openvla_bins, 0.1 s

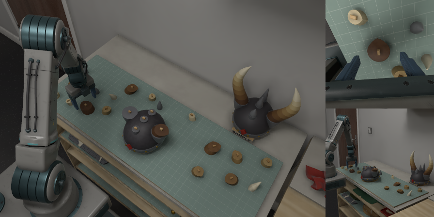R -342 -34 1234, -2 60 80, 71 -56 43, 83. Base. Camera 1042, 2 -60 -80

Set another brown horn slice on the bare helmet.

128 134 135 128 128 128 192 128 128 128
